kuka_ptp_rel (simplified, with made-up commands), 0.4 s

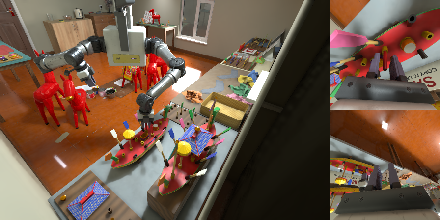R joints 80 42 -65 108 -79 99 150, 473 -158 1080, -13 24 -96, -99 -14 10, 20. L joints 86 25 -105 70 92 -74 51, 632 165 884, 0 0 -100, -9 100 0, 27. Torso joints 322. Base. Camera 1337 208 1552, -78 8 -62, 6 100 4

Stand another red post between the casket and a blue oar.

R: GRIP(20.2)
L: PTP_REL {A1 1.15, A2 0.46, A3 0.56, A4 0.94, A5 0.41, A6 -1.28, A7 0.31}
